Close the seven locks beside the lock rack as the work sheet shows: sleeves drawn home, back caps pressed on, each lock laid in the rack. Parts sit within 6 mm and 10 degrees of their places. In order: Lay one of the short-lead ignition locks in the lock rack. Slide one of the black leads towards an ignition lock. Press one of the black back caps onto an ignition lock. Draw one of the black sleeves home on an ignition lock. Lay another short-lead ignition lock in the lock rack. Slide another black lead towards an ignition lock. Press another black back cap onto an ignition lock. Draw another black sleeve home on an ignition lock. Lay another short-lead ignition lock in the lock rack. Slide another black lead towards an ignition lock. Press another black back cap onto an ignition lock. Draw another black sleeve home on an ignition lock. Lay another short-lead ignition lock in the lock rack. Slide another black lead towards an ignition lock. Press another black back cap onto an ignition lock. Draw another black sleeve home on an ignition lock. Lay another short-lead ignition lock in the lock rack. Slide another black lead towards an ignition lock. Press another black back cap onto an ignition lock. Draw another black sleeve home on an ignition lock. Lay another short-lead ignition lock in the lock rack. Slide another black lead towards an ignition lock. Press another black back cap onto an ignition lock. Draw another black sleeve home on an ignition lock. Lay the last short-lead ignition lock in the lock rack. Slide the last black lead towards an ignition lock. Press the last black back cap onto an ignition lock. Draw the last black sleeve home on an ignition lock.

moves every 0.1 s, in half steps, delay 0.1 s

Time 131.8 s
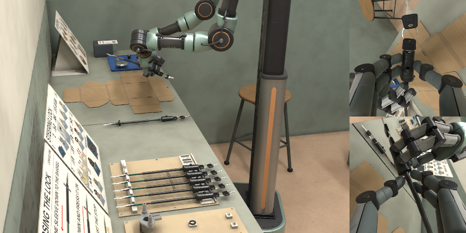C524 R470660736505529404461412471008t500487645i512512647m488512646e538606792 L479660728522573565450565443015t500517645i512484647m488484646e546611683

R512502493
hold
Rt500500501 L497496503501500502500
Ri500499499
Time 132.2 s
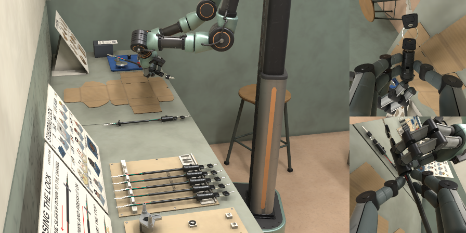C524 R471660735505529404461412471008t500487645i512513647m488512646e539606791 L479660728522573565450565443015t500516645i512484647m488484646e546611683

Rt500499501
R506496498t500494501i500503499m500504500
R500492511t500493501i500504499
R493488529498500501500t500493501
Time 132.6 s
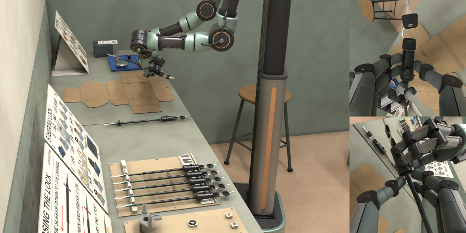C524 R471660735505529404462412471008t500487645i512513646m488513646e539606791 L479660728522573565450565444015t500516645i512484646m488484646e546611683

R492482551499506507500i500502500
R494478563502512514500t500499500i500500501 L501500497
R492482553502520521500t500501500 L504500485498498501500
R484484533502524525500 L510504467494494501500
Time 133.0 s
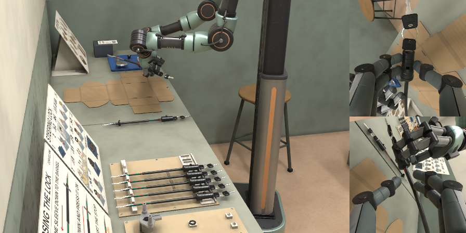C524 R469657744500529404464411472019t500481646i512516646m488517647e542608796 L479660728522573565450565444015t500517645i512484647m488484646e546611683

R478488520502524525500t500502499 L516512435488488498500
R477490517503524527500 L518520405484482498500
R475490517503524527500 L518522390481480497500
R475490517503526527500 L522522388480478498500
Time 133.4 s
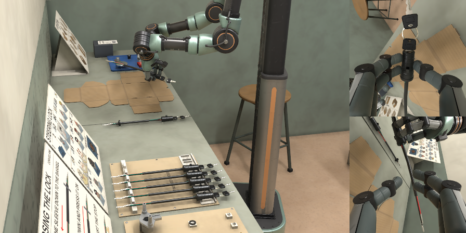C524 R465655750480529407476406476016t500483645i512516647m488516647e551610799 L481663716517577561455561435015t500517645i512484647m488484646e550611675

R476490519503526527500 L523520392480480498500
R477492518503524527500 L524518394482480499500
R479492518502522525500 L523516392482480499500
R482492514502520521500 L526518389481480497500
